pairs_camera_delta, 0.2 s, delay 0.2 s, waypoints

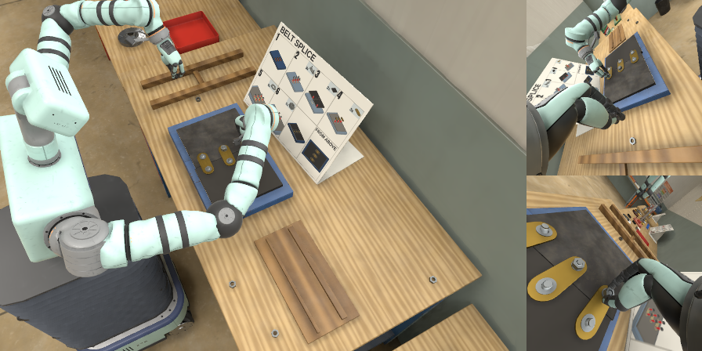R -61 -116 1249, 1 56 83, -48 -72 50, 5, tips 11 27 104, 13 51 106, 5 37 56. L -278 -315 1270, -2 55 83, -78 -53 34, 0, tips 11 -41 102, 17 -35 103, 3 -39 104. Base. Camera 1887, 0 -55 -83

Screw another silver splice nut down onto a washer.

R: position x=+0 y=+0 z=+0 rotation rx=+0.3 ry=+27.0 rz=+40.2 grip=-5 thumb thumb_x=+2 thumb_y=+10 thumb_z=-3 index index_x=+2 index_y=-12 index_z=-4 middle middle_x=+0 middle_y=+0 middle_z=-3 | L: position x=+0 y=+0 z=+0 rotation rx=-0.1 ry=-0.3 rz=-0.4 thumb thumb_x=+3 thumb_y=-6 thumb_z=-2 index index_x=+0 index_y=+2 index_z=-1 middle middle_x=+1 middle_y=+3 middle_z=-2 | base forward=+0 left=+0 turn_left=-0.1
